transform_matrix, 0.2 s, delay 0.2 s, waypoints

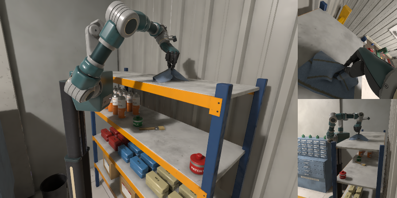R 471 43 1473, 0 1 -100, 64 -77 -1, 0, tips 11 37 124, 18 47 124, 6 45 63, -10 43 56, -22 42 51. Camera 427 -751 1490, -9 97 -24, 99 10 3
matrix: 0.772 0.636 0.000 0.471 0.636 -0.772 0.007 0.043 0.005 -0.005 -1.000 1.473; gripper: 0.000; thumb: 0.011 0.037 0.124; index: 0.018 0.047 0.124; middle: 0.006 0.045 0.063; ring: -0.010 0.043 0.056; little: -0.022 0.042 0.051

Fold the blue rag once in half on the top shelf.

matrix: 0.779 0.626 0.003 0.504 0.626 -0.779 0.005 0.006 0.006 -0.001 -1.000 1.473; thumb: 0.019 0.071 0.108; index: 0.023 0.017 0.105; middle: 0.006 0.045 0.062; ring: -0.011 0.043 0.056; little: -0.021 0.041 0.051
